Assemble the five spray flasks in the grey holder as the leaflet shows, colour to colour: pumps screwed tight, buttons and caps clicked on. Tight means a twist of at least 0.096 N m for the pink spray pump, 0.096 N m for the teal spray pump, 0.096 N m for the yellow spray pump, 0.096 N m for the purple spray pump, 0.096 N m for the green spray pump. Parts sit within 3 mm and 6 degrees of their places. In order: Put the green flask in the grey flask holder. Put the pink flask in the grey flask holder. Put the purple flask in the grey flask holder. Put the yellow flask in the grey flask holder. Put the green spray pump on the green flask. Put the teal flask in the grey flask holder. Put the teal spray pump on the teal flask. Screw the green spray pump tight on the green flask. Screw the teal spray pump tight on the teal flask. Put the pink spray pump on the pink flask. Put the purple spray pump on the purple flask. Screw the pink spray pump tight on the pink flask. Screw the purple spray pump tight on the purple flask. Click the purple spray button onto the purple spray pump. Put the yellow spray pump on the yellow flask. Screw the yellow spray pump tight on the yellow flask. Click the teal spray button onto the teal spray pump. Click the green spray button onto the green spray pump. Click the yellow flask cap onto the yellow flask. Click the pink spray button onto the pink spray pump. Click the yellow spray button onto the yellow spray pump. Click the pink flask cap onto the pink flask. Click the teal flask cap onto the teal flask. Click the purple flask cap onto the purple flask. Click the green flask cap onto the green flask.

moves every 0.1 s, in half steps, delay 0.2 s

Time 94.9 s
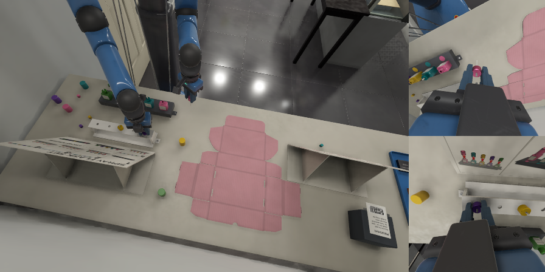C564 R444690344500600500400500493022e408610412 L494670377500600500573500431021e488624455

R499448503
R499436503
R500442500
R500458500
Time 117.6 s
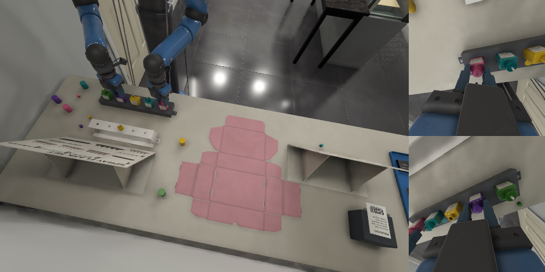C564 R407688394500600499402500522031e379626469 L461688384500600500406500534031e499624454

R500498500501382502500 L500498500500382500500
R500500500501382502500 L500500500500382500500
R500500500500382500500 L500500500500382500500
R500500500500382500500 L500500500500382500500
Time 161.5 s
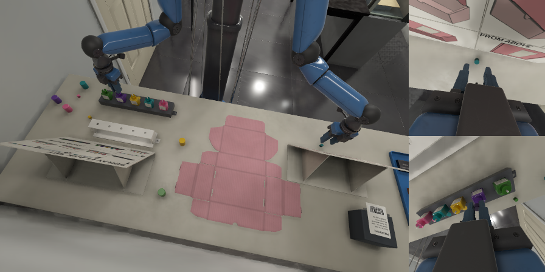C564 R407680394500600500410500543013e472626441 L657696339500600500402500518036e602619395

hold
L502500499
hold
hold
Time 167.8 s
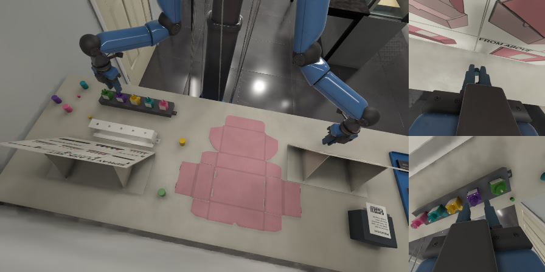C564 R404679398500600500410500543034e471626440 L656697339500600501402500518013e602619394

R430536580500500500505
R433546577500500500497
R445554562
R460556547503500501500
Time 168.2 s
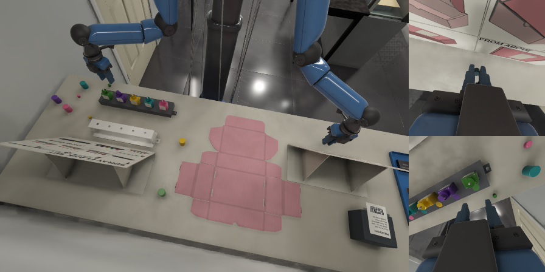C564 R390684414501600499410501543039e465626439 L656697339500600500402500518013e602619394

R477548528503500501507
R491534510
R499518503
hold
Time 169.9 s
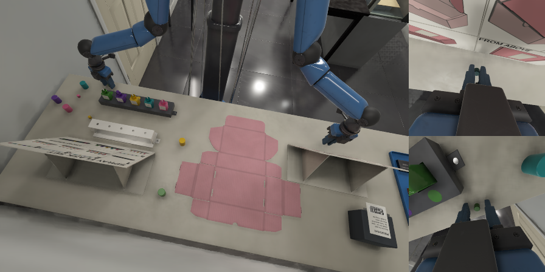C564 R383707423500600500410500543036e458625438 L656697339500600501402500518013e602619394

hold
R500500500
hold
hold
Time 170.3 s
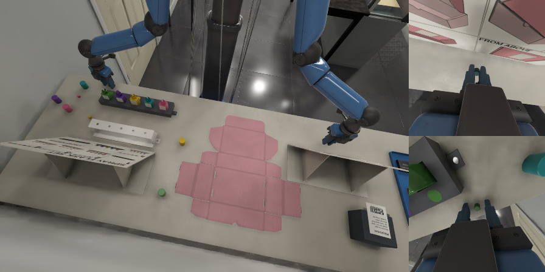C564 R383707423500600500410500543036e458625438 L656697339500600501402500518013e602619394

hold
hold
hold
R500496500
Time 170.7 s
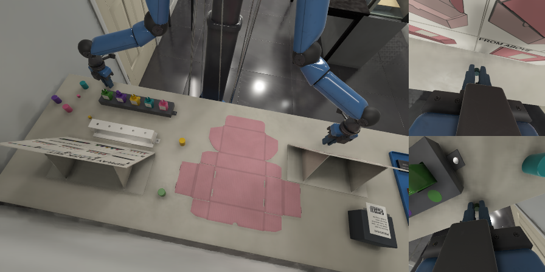C564 R383707423500600500410500543013e458625438 L656697339500600501402500518013e602619394

R500480500
R500462500
R500454500
R500458500
R500476500
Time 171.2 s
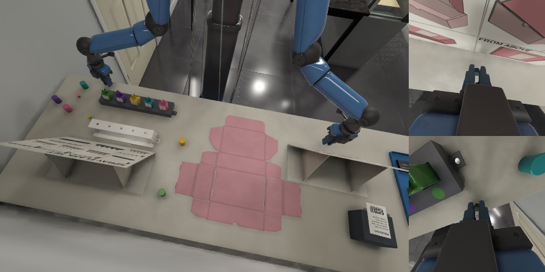C564 R383701423500600500410500543013e460626438 L656697339500600501402500518013e602619394

R500492500
hold
hold
R507484495
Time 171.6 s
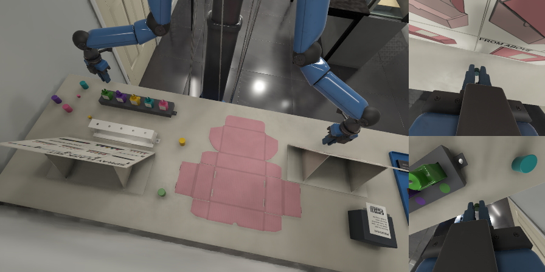C564 R383697423500600500410500543013e460626438 L656697339500600501402500518013e602619394

R518464487
R542456469
R565454451
R581458439
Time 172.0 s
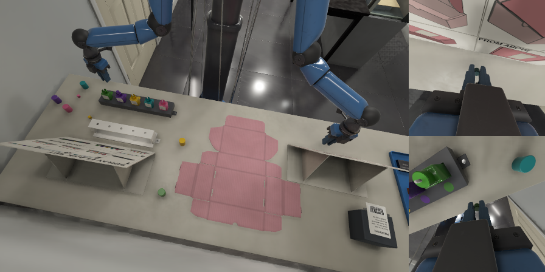C564 R385692421500600500410500543013e465626439 L656697339500600501402500518013e602619394

R589464431
R593468430
R591468431
R591468431
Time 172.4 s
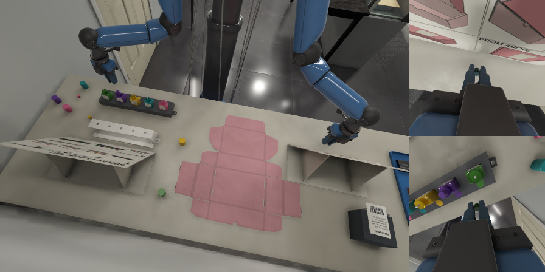C564 R401684409500600501410499543013e474626442 L656697339500600501402500518013e602619394

R591468431
R583472436
R571476445
R551484461
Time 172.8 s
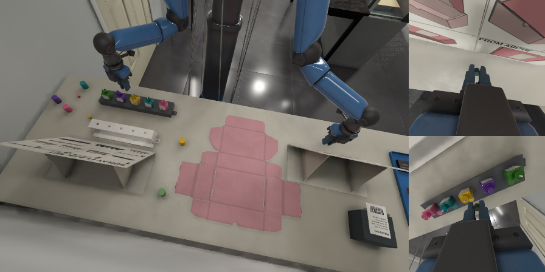C564 R423676392499600501410499543013e479626449 L656697339500600501402500518013e602619394

R530490478
R513496489
hold
hold
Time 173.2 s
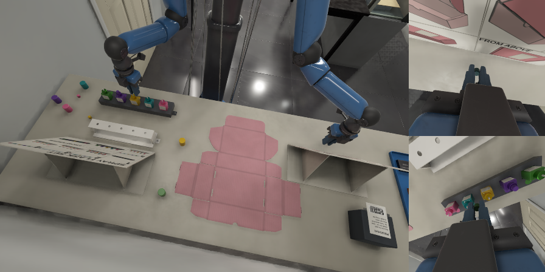C564 R432673384500600500410500543013e477626449 L656697339500600501402500518013e602619394

hold
B499498500
B498493500
B495484500
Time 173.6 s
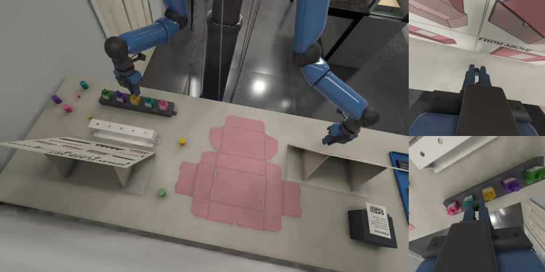C564 R432673384500600500410500543013e477626449 L656697339500600501402500518013e602619394

R497500503 B492476500
B490468500
B488462500
B487457500
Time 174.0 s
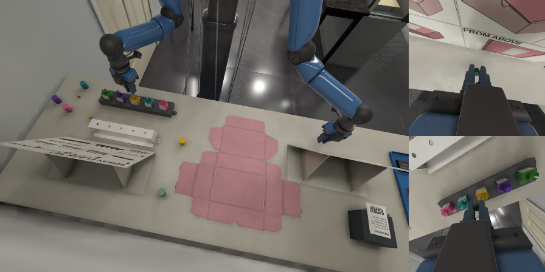C564 R424672389500600500410500543013e468626454 L648698343500600501402500518013e593619399

B486455500
B485452501
B484451501
B484452500
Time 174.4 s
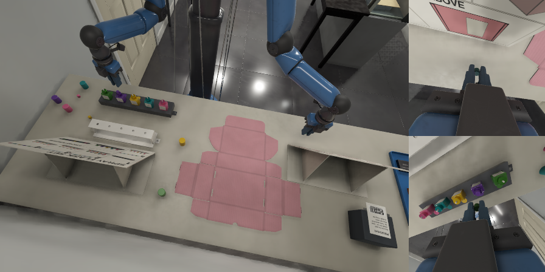C564 R405673399500600500410500543013e450626464 L629697354500600501402500518013e575619409

B485455500
B487458500
B489462500
B490469500
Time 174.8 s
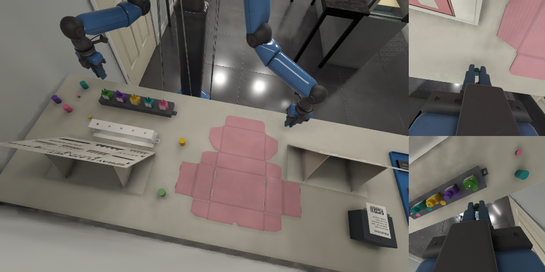C564 R386673410501600500410501543013e431626474 L610697364500600500402500518013e556619419

B492476500
B495484500
B498492500
hold
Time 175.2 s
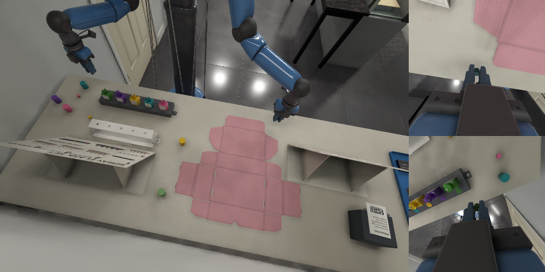C564 R376673415501600500410501543013e421626480 L599697370501600500402500518013e546619425

hold
hold
hold
hold
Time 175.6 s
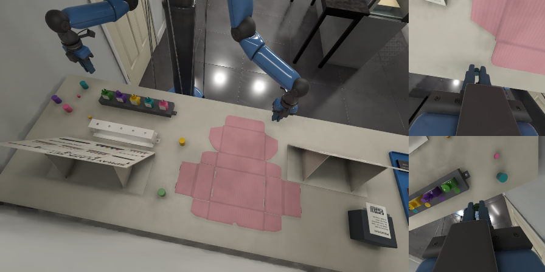C564 R376673415500600500410500543013e421626480 L600697369500600501402500518013e545619425

R507504491 L478494504
R519506476 L453492505
R533510457 L424490508
R543514445 L398486509498500501500
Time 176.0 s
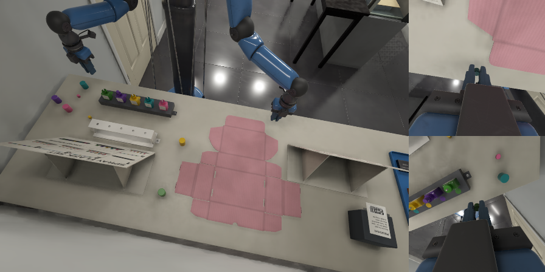C564 R378673413500600500410500543013e420626480 L595696370500600500402500518013e542621428

R546520442 L382482511
R542522447 L375480514
R529522463497500499500 L370482513
R517518478 L370482513
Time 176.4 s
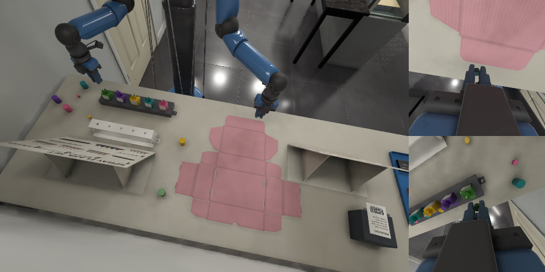C564 R387678400500600501410500543013e416626475 L571692373501600500402501518013e527625440

R509510490 L373482515
L375482514
L374482512
L372480513
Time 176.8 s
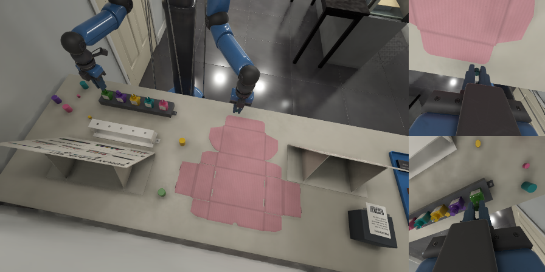C564 R390680397500600500410500543013e415626473 L543688376501600500402501518013e520626453

L370480513
L372482513
L372482513
L372480513
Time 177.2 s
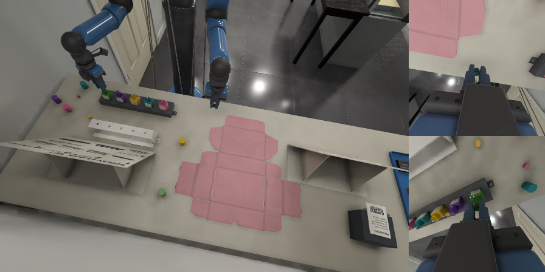C564 R390680397500600500410500543013e415626473 L515684379501600499402501518013e521626459

L371480511
L371482511
L369482512
L370480513
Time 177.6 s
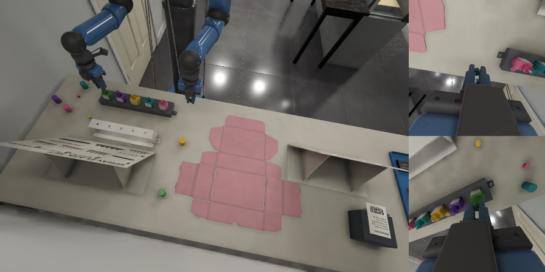C564 R390680397500600500410500543013e415626473 L487680382501600499402501518013e522626454

L370480513
L372482513
L380492512
L393504511
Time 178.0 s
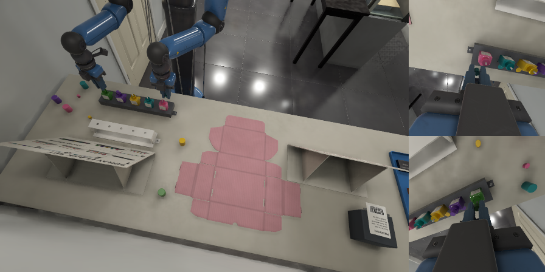C564 R390680397500600500410500543013e415626473 L459676385501600499402501518013e513626443

L427518506
L462524502
L485518501
hold
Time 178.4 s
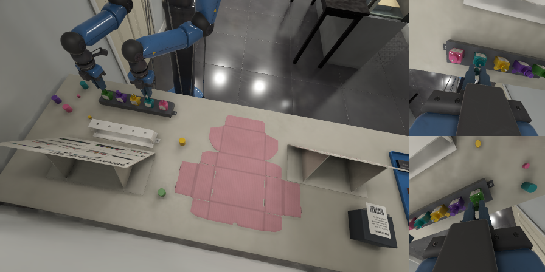C564 R390680397500600500410500543013e415626473 L443679387501600500402501518013e505624438

hold
hold
hold
hold
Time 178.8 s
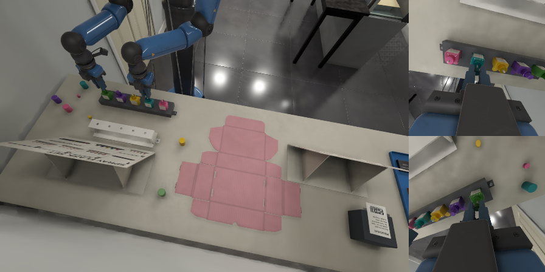C564 R390680397500600500410500543013e415626473 L443680387500600500402500518013e505624438

hold
R501502502 L499504498
R499504503 L497508499
R498508501 L498510501
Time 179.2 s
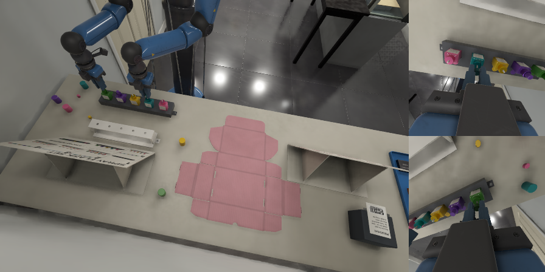C564 R390680397500600500410500543013e415626473 L443680387500600500402500518013e504624438

R500512500 L498510501
R500512500 L500512500
R500512500 L500512500
hold
